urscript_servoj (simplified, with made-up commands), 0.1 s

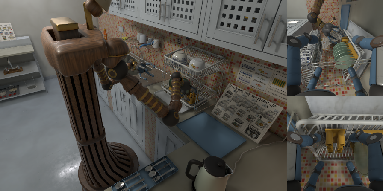R joints 52 47 -85 110 21 -80 1, 778 -179 132, 62 2 -78, 53 72 44, 110, tips 0 -65 179, 64 0 179, 0 65 179, -65 0 179. L joints 47 16 -22 94 95 -103 -27, 632 240 210, 21 -97 -10, -71 -8 -70, 129, tips 0 74 179, 74 0 179, 0 -75 179, -74 0 179. Torso joints 407. Base. Camera -269 -1111 980, 44 72 -54, 85 -52 0
right: servoj([0.9024, 0.8193, -1.4839, 1.9220, 0.3752, -1.4027, 0.0257])
right: rq_move(111)
right: set_thumb([0.000, -0.065, 0.179])
right: set_index([0.064, 0.000, 0.179])
right: set_middle([0.000, 0.065, 0.179])
right: set_ring([-0.065, 0.000, 0.179])
left: servoj([0.8154, 0.2810, -0.3794, 1.6478, 1.6503, -1.7959, -0.4668])
left: rq_move(86)
left: set_thumb([0.000, 0.074, 0.179])
left: set_index([0.074, 0.000, 0.179])
left: set_middle([0.000, -0.075, 0.179])
left: set_ring([-0.074, 0.000, 0.179])
set_torso([0.407])
set_base([0.000, 0.000, 0.0000])

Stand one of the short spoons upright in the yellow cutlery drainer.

right: servoj([0.9819, 0.8012, -1.5340, 2.0583, 0.3578, -1.4708, 0.0469])
right: set_index([0.065, 0.000, 0.178])
right: set_ring([-0.066, 0.000, 0.179])
left: servoj([0.8151, 0.2817, -0.3794, 1.6494, 1.6501, -1.7952, -0.4644])
left: rq_move(85)
left: set_thumb([0.000, 0.075, 0.179])
left: set_index([0.075, 0.000, 0.179])
left: set_ring([-0.075, 0.000, 0.179])
set_torso([0.406])
set_base([0.000, 0.000, -0.0003])
